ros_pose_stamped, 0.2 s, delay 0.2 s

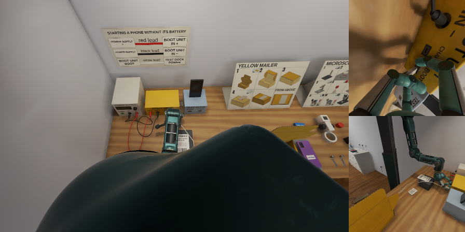R 403 -333 30, 47 -52 -72, 40 -60 69, 40, tips 0 30 107, 26 15 148, -22 12 147. Base. Head -42 62. Camera 77 -43 848, 35 -31 -88, -67 -74 0
pose: {position: {x: 0.4028, y: -0.3327, z: 0.0302}, orientation: {x: 0.881, y: 0.287, z: 0.154, w: 0.343}}
gripper: {position: 0.0395}
thumb: {thumb_x: 0.0000, thumb_y: 0.0296, thumb_z: 0.1067}
index: {index_x: 0.0257, index_y: 0.0148, index_z: 0.1476}
middle: {middle_x: -0.0216, middle_y: 0.0125, middle_z: 0.1470}
base: {forward: 0.0000, left: 0.0000, turn_left: 0.000}
head: {pan: -0.732, tilt: 1.081}

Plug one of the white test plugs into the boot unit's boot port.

pose: {position: {x: 0.3895, y: -0.3259, z: 0.0396}, orientation: {x: 0.876, y: 0.357, z: 0.136, w: 0.295}}
gripper: {position: 0.0344}
thumb: {thumb_x: 0.0000, thumb_y: 0.0300, thumb_z: 0.1063}
index: {index_x: 0.0217, index_y: 0.0120, index_z: 0.1496}
middle: {middle_x: -0.0176, middle_y: 0.0105, middle_z: 0.1490}
base: {forward: 0.0001, left: 0.0000, turn_left: 0.000}
head: {pan: -0.729, tilt: 1.081}
